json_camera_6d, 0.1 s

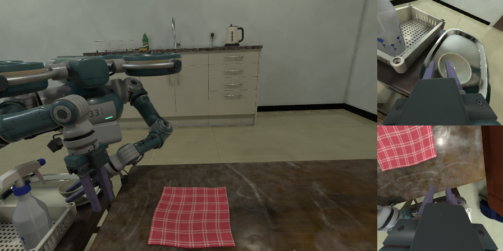R -207 182 520, 17 94 31, -39 35 -85, 28. L -382 223 697, -82 57 0, -40 -57 72, 28. Camera 468, -4 -94 -34
{"right": {"position": [-0.207, 0.182, 0.520], "rotation": [0.905, -0.022, -0.425, -0.391, 0.351, -0.851], "gripper": 0.028}, "left": {"position": [-0.382, 0.223, 0.697], "rotation": [-0.410, -0.590, -0.696, -0.396, -0.572, 0.718], "gripper": 0.028}}

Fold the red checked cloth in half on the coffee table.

{"right": {"position": [-0.207, 0.182, 0.520], "rotation": [0.905, -0.022, -0.425, -0.391, 0.351, -0.851], "gripper": 0.028}, "left": {"position": [-0.381, 0.222, 0.697], "rotation": [-0.410, -0.590, -0.696, -0.397, -0.571, 0.718], "gripper": 0.028}}
